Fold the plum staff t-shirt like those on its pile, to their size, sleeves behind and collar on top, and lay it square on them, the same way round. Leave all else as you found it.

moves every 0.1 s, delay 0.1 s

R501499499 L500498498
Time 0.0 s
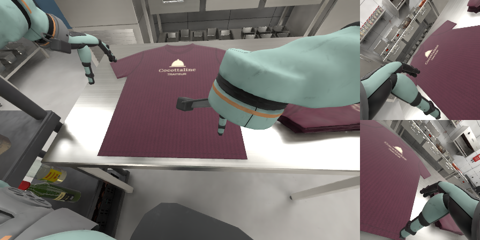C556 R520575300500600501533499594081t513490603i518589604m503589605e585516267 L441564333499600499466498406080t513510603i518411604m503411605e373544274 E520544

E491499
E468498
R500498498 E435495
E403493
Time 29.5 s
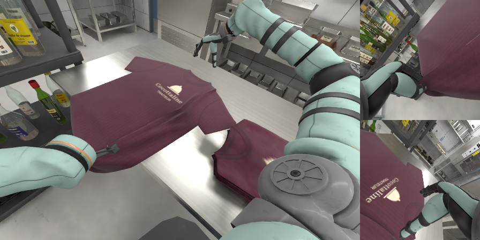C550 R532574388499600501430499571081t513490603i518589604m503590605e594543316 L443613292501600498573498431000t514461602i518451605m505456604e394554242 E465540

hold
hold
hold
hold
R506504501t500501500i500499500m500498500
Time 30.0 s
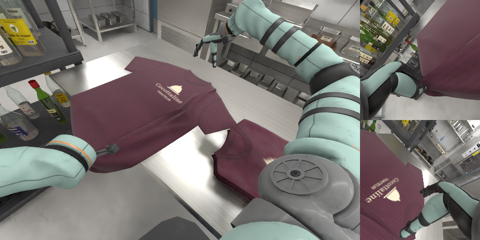C550 R532574388499600501430499571081t513490603i518589604m503590605e594543316 L443613292501600498573498431000t514461602i518451605m505456604e394554242 E465540

R513510503t500505501i500497501
R517514504t500517504i500489503m500493501
R518517505t500505501i500495501m500496500
R519520506500501500500i500497500m500495500
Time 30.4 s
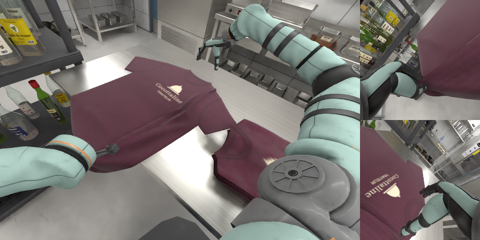C550 R537579390499600501430499571078t513495605i518585605m503587605e596544315 L443613292501600498573498431000t514461602i518451605m505456604e394554242 E465540

R520522506t500503500i500499500m500499500
R519525505t501518501i500491501m500496500
R517527505t500500499i500497500m500496500
R515527504t500495498i500500499m500496500
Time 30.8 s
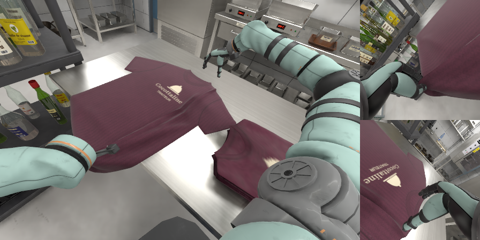C550 R546590393499600500431499572065t513504607i518579606m504583606e598547313 L443613292501600498573498431000t514461602i518451605m505456604e394554242 E465540

R512526503t500494498i500500499m500495500
R509525502501501499500i500499499m500495500
R506526502t500503500i500497500m500495500
R504524501t500504500i500497500m500496500
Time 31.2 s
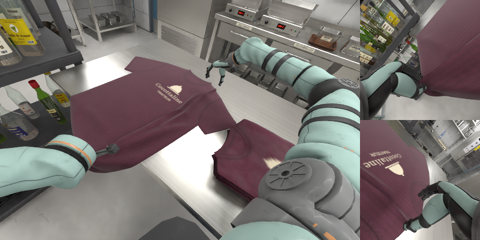C550 R551602396499600501431499572062t513502605i518576606m504576605e599552313 L443613292501600498573498431000t514461602i518451605m505456604e394554242 E465540

R502522500t500504500m500499500
R501519499t500516499i500490500m500496499
R500516498t500502500i500498500m500499500
R500508498t500511499i500493499m500495499 L500498498
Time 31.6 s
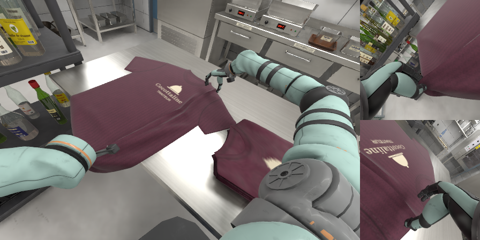C550 R552613397499600501431499572052t513508605i518572606m504573605e598558314 L443613292501600498573498431000t514461602i518451605m505456603e394554241 E465540

Rt500494500i500503500m500501500
Ri500503500
hold
hold
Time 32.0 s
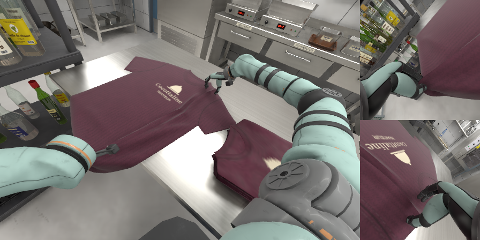C550 R553616396500600501431499572048t513510605i518570606m504571605e598560314 L443613292501600498573498431000t514461602i518451605m505456603e394554242 E465540

R500498499
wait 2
R500499498
R500501498
R500502499
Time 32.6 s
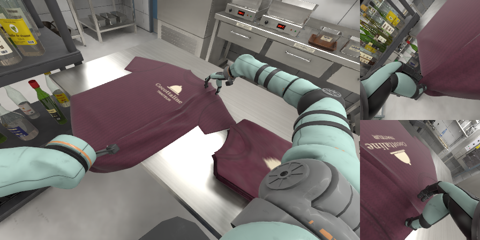C550 R553616397500600501431499572053t513507605i518572606m504572605e598560314 L443613292501600498573498431000t514461602i518451605m505456603e394554242 E465540

R500501499
R500501498
R500501498
R500501498
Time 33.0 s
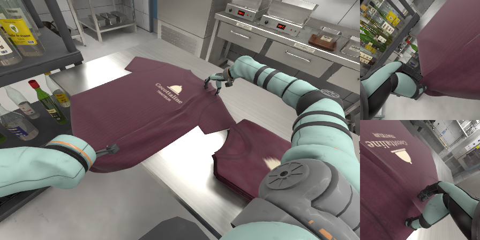C550 R553618397500600501431499572053t513507605i518572606m504572605e597561314 L443613292501600498573498431000t514461602i518451605m505456603e394554242 E465540

R500502499
R499502499
R500498498
hold
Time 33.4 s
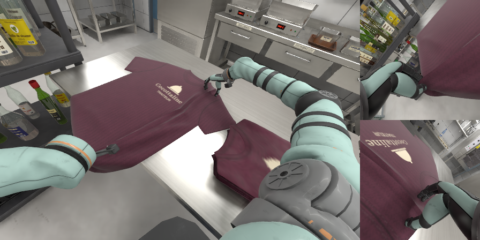C550 R553618397499600501431499573053t513506604i518572605m504572605e597562314 L443613292501600499573499431000t514461602i518451605m505456603e394554242 E465540

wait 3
Rm500500501
R499499499t499500500
hold
R500500498
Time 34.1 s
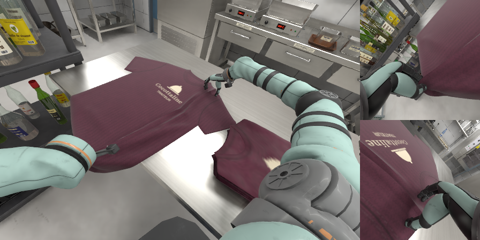C550 R553618397499600501431499573053t512506604i518572606m504572606e597561314 L443613292501600498573498431000t514461602i518451605m505456603e394554242 E465540

R500501498
Rt500503500i500498500m500497500
R500501499t501507500i500496500
Rt501519498i500489499m500493499
Rt502530494i500481497m500490498
Ri500482497m500489498
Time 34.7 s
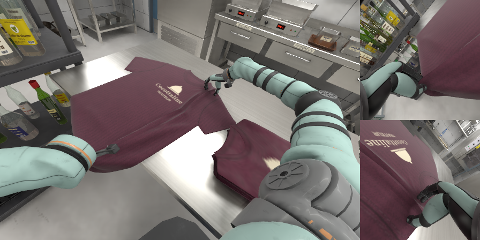C550 R553618397499600501431499573037t513517604i518566605m504567605e597562314 L443613292501600498573498431000t514461602i518451605m505456603e394554242 E465540

R500501498t501513497i500488498m500491499
Rt500500501i500496500
R501500498t499495503m500497501
Rt499493502i500501501
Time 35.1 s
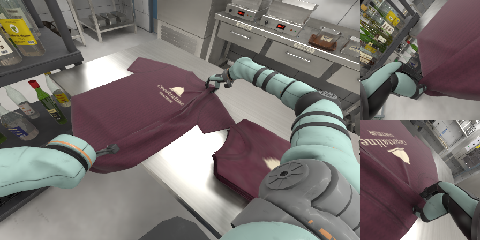C550 R552619397499600501431499573008t514534601i518553603m504556603e597562314 L443613292501600498573498431000t514461602i518451605m505456603e394554242 E465540

R500501499t499495502m500499501
Rt499495501
Rt500496501i500502501m500500501
R501502498t500496501i500503501
Rt500494501i500505501m500503501
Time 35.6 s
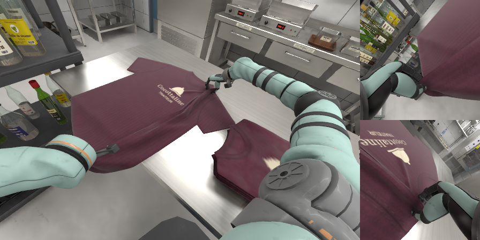C550 R552619397499600501431499573013t513528603i518552604m504554604e597562315 L443613293501600499573498431000t514461602i518451605m505456603e394554242 E465540

Rt499490501i500509501m500507501
R500501499t499488501i500510501m500509501
Rt500489501i500510501m500509501
Rt500491501i500508501m500507501
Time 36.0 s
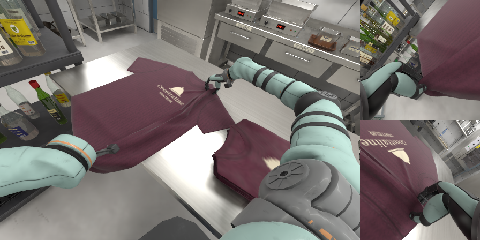C550 R552619397499600501431499573028t513520603i518560605m504560605e597562315 L443613293501600499573498431000t514461602i518451605m505456603e394554242 E465540

Rt500493501i500506501m500505501
Rt500494501i500505501m500504501
Rt500500501i500499501m500499501
R501501499t501507500i500496500m500499500
Rt501520496i500488498m500494499
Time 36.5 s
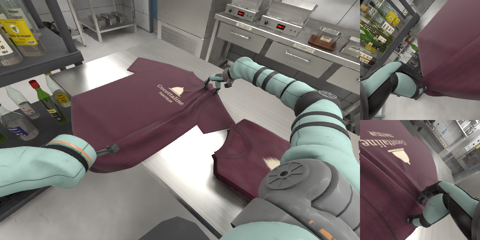C550 R552618397499600501431498573040t512513605i518565606m504565605e597562315 L443613293501600499573498431000t514461602i518451605m505456603e394554242 E465540

Rt503532490i500480494m500490497
R500501498t503531488i499480494m500488497
Rt502518493m500491498
R500499498t500505499i500494499m500496500
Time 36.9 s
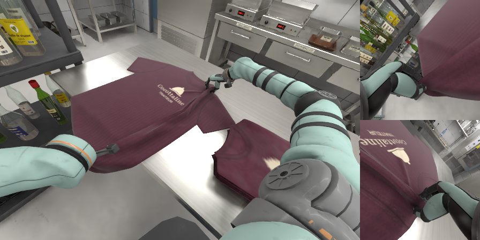C550 R553619397499600501431499573003t514537599i518551602m504555603e597562314 L443613292501600498573498431000t514461602i518451605m505456603e394554242 E465540

R500500498t500500501i500496500m500499501
Rt500498502i500498500m500500501
R501501499t499496502i500499500m500500501
Rt499496502i500500501m500500501
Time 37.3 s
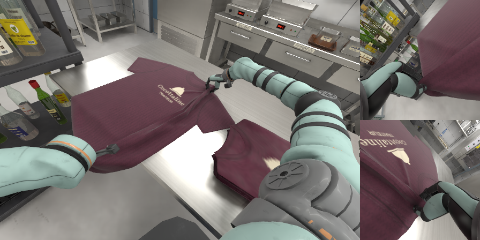C550 R552619397499600501431499573003t514536601i517551603m504553603e597562314 L443613292501600499573499431000t514461602i518451605m505456603e394554242 E465540

R500502498t499496502i500501501m500501501
Rt500496501m500501501
R501502498t500495501i500503501m500502501
R501501499t500492501i501504501m500503501
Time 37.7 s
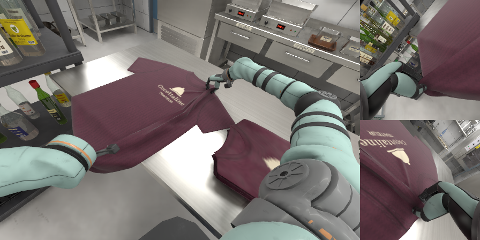C550 R552619397499600502431498573006t513533603i517550604m504552604e597562314 L443613293501600499573499431000t514461602i518451605m505456603e394554242 E465540

Rt499491502i501505501m500504501
R500502499t499492501i500505501
Rt499493501i500505501m500503501
Rt500497501i500501501m500499501
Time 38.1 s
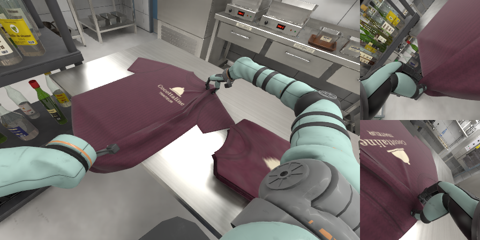C550 R553619397499600501431499573015t513526603i518553604m504555604e597562315 L443613293501600499573498431000t514461602i518451605m505456603e394554242 E465540

R500501498t501506499i500497500m500499500
Rt502517495i500491497m500496498
Rt503524491i499486495m500493497
Rt502522490i499486494m500493497
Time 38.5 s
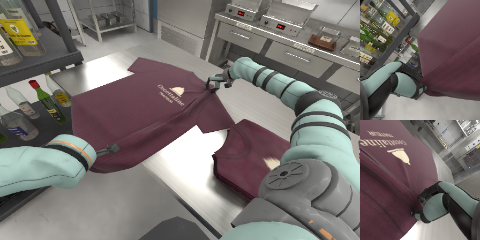C550 R552619397499600501431499573009t513530603i518551604m504553604e597562314 L443613293501600498573498431000t514461602i518451605m505456603e394554242 E465540

R501500498t503521489i499485494m500493498
Rt503522488i500484493m500493498
Rt504523487i500483492m501493497
R500501499t503523487i499482492m501492497
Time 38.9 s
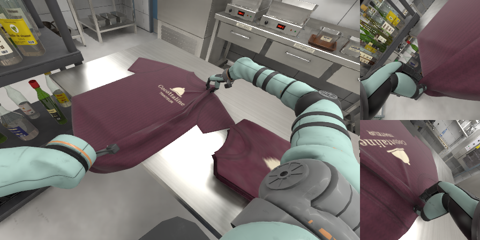C550 R553619397499600501431499573000t514537601i517549603m503549603e597562314 L443613292501600499573498431000t514461602i518451605m505456603e394554242 E465540

Rt502524487
Ri494484493m500491497
R500502499t502524486i494483492
Rt503525486i496481491m500490496
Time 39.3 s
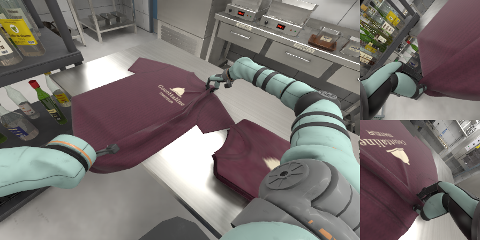C550 R552619397499600501431499573000t514537601i520548604m504549604e597562314 L443613292501600499573499431000t514461602i518451605m505456603e394554242 E465540

R501502499
hold
Rt504526485i498480491
R501502499i498480490m500490495
